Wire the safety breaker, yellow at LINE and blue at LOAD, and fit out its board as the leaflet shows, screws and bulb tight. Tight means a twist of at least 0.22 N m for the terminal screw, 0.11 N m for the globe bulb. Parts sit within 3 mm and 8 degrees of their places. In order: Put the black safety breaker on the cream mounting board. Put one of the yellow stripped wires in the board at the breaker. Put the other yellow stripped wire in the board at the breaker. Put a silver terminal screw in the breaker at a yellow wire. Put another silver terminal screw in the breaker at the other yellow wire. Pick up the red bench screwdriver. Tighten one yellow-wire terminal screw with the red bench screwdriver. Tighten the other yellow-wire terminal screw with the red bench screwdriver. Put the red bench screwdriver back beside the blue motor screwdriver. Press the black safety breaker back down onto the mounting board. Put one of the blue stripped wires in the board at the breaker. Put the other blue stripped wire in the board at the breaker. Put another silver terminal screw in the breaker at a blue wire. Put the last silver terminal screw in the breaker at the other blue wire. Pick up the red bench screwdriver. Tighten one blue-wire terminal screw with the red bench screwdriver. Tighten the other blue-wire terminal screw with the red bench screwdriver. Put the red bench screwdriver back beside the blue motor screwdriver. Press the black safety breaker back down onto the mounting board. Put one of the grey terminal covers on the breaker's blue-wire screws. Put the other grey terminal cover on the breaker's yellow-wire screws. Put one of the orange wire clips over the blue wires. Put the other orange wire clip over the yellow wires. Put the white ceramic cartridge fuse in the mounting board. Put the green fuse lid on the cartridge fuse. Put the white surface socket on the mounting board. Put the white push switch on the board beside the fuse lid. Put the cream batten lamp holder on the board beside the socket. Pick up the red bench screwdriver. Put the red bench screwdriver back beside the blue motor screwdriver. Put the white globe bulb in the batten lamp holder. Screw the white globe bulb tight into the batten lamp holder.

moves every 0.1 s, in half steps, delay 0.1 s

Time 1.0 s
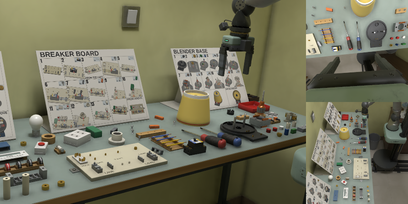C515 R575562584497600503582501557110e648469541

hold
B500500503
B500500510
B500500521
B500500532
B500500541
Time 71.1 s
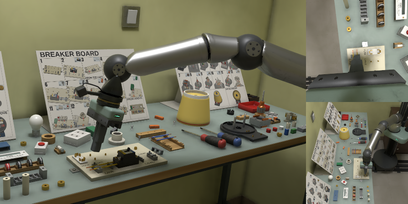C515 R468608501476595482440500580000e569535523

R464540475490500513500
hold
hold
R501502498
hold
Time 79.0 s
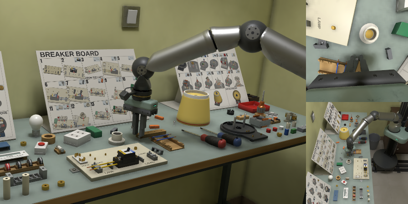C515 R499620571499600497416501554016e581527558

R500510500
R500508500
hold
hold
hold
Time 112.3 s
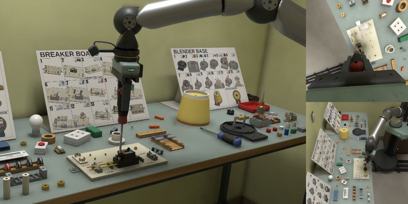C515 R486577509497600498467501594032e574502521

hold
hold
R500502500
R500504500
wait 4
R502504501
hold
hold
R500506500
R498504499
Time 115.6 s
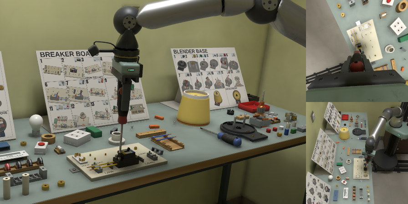C515 R486577509497600498467501594032e574502521

hold
hold
hold
R500506500
hold
R500504500
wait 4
R500498500
hold
R500496500
R500494500
hold
hold
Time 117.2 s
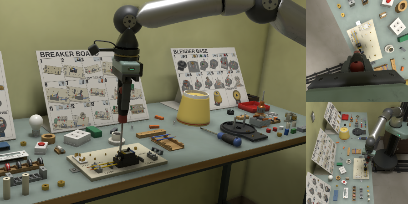C515 R486577509497600498467501594032e574502521

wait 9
R500502500
R500504500
R500506500
R500506500
R500506500
hold
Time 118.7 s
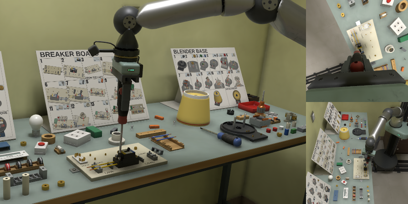C515 R486577509497600498467501594032e574502521

hold
R500500500
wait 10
R500502500
R500504500
hold
R500504500500504500500
R500504500500510500500
R500504500500514500500
R500504500500516500500
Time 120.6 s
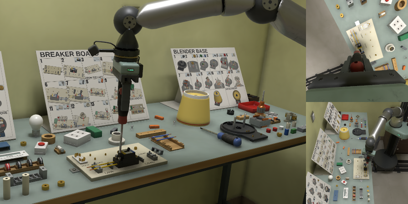C515 R486577509497600498472501596032e574502521

R500504500500516500500
R500504500500516500500
R500504500500516500500
R500504500500516500500
R498504499501516498500
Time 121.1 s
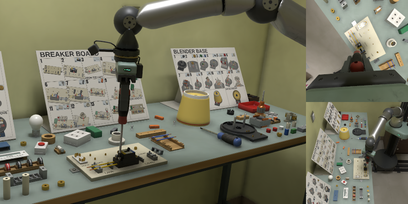C515 R486578509497600498486501599032e574502520

R498504499501516498500
R500504500500516500500
R500504500500516500500
R500500500500494500500
hold
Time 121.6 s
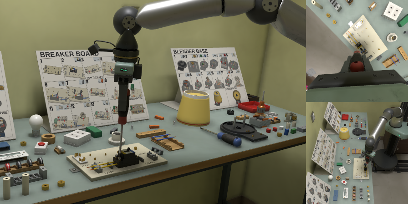C515 R486578509497600499500501600032e574502519

hold
hold
hold
hold
R500502500
R500504500
hold
R500506500
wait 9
R500508500
R500510500
R498510499501508498500
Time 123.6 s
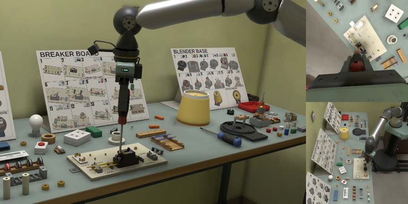C515 R486578509497600499494501600032e574502519

R498510499501522498500
R500510500500532500500
R500510500500534500500
R502510501500534500500
R502510501500536500500
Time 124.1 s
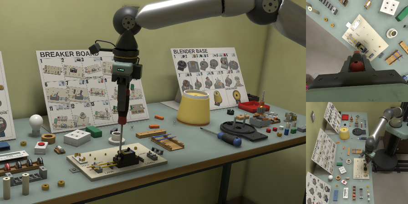C515 R486578509497600500512501599032e574503518

R502510501500536500500
R498510499501536498500
R498510499501534498500
R498510499501534498500
R502510501500536500500
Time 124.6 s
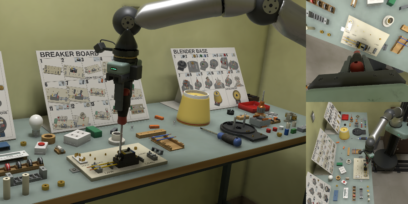C515 R485578510498600501546500589032e574503517

R502510501500536500500
R502512501500536500500
R498512499501536498500
R498510499501534498500
R498510499501534498500
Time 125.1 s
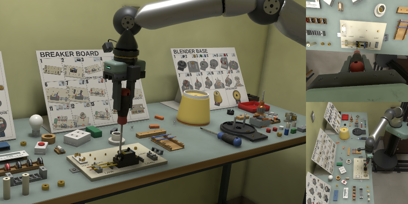C515 R486578510498600501571501571032e574503515

R502510501500536500500
R502510501500536500500
R502510501500536500500
R498512499501534498500
R498512499501534498500
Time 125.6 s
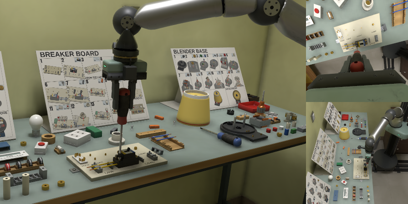C515 R486578510499600502591500541032e574502514

R502510501500536500500
R504510498502536501500
R498510499501536498500
R498510499501536498500
R502512501500534500500
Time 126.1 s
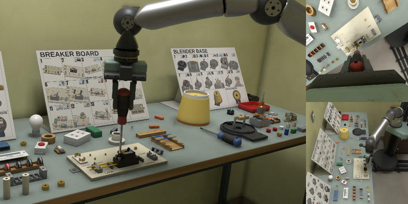C515 R486578510500600503600500509032e574503512

R502510501500534500500
R498510499501536498500
R498510499501536498500
R502512501500534500500
R502510501500534500500
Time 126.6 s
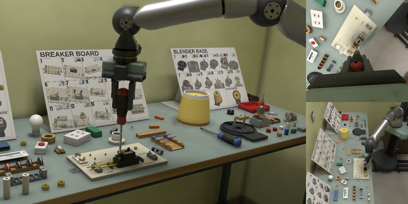C515 R486578510502600503597499476032e574503511

R502512501500536500500
R498512499501536498500
R498512499501536498500
R498510499501536498500
R502510501500534500500
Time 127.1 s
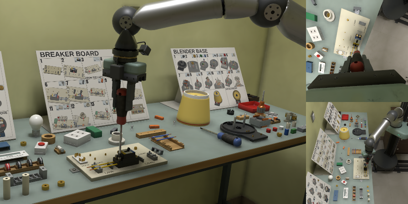C515 R486578511503600503586499449032e574504509

R502510501500534500500
R502510501500536500500
R498512499501536498500
R498512499501536498500
R502506501500526500500
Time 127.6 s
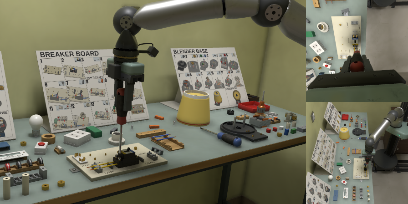C515 R486578511503600502562499422032e574504508

R502500501500508500500
R502498501500494500500
R498498499501490498500
R502496501500494500500
R502498501
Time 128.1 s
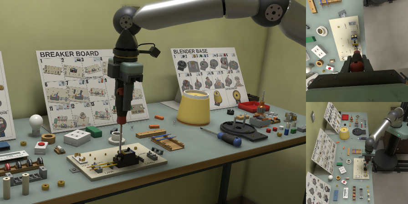C515 R486577511504600502557499418032e574503508

R503494500
R500494500
R498496499
hold
hold
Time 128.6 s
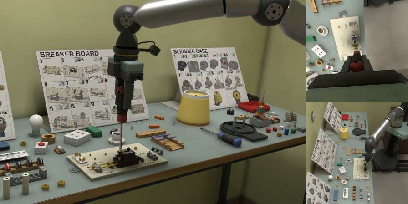C515 R487576511504600501557499418032e575503508

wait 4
R501500498502500501500
R501500498502494501500
R501498498502462501500
R500498500500428500500
R500498500500414500500
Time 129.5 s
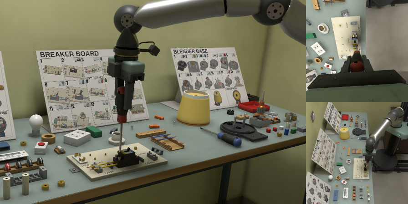C515 R487577510502600503567500426032e575502508

R500500500500412500500
R500500500500412500500
R499500502498412499500
R499498502498412499500
R502500501500410500500
